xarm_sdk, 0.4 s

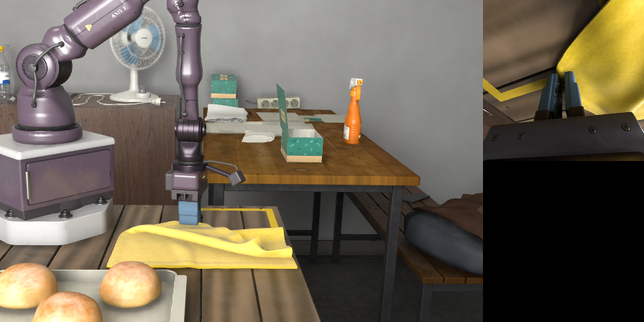R 192 196 16, 0 0 -100, 55 -84 0, 8. Camera 1025 -605 417, -64 73 -24, 75 66 3
arm.set_servo_cartesian([191.8, 196.4, 15.7, 179.8, -0.2, 33.1])
arm.set_gripper_position(76)

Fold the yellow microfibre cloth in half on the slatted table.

arm.set_servo_cartesian([191.9, 196.4, 14.6, 179.8, -0.2, 33.1])
arm.set_gripper_position(8)
